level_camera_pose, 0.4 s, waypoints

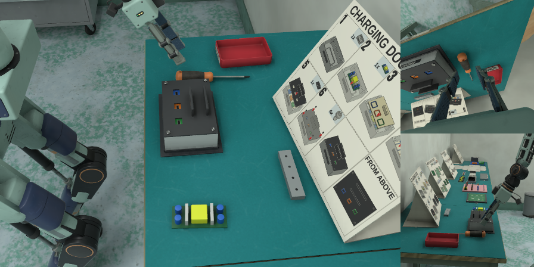R -59 587 832, 51 86 2, -4 0 100, 51. Base. Camera 687, 0 74 68, 100 0 0
R485647458551586502496500600051 B500500500

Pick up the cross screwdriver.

R486648458551586502496500600051
